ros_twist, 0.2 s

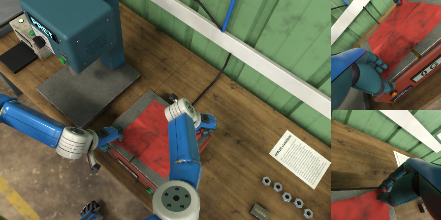R 733 -97 16, 0 0 -100, 77 -64 0, 7, tips 15 37 125, 20 58 128, 5 61 125. L 463 102 18, -5 0 -100, -100 0 5, 41, tips 16 -39 124, 21 -95 125, 4 -96 125. Base. Camera 305 -215 937, 39 26 -89, 65 -76 6

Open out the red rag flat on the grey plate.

right_twist: {linear: {x: 0.013, y: -0.017, z: 0.000}, angular: {x: 0.00, y: 0.00, z: 0.00}}
right_gripper: {position: 0.009}
right_thumb: {thumb_x: 0.000, thumb_y: 0.000, thumb_z: 0.000}
right_index: {index_x: 0.000, index_y: 0.006, index_z: -0.004}
right_middle: {middle_x: 0.000, middle_y: 0.008, middle_z: 0.000}
left_twist: {linear: {x: 0.000, y: 0.000, z: 0.000}, angular: {x: 0.00, y: 0.00, z: 0.00}}
left_gripper: {position: 0.041}
left_thumb: {thumb_x: 0.000, thumb_y: 0.000, thumb_z: 0.000}
left_index: {index_x: 0.000, index_y: 0.000, index_z: 0.000}
left_middle: {middle_x: 0.000, middle_y: 0.000, middle_z: 0.000}
cmd_vel: {linear: {x: 0.000, y: 0.000}, angular: {z: 0.00}}
